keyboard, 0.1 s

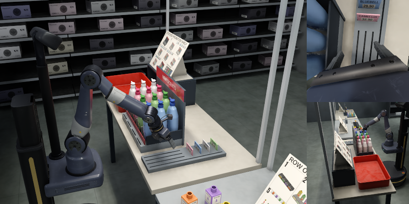R 65 922 1443, 40 89 24, 63 -7 -77, 96. Base. Camera 1799, 0 43 90, 100 1 0

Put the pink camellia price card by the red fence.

> d23 f1 w4 e4 j1
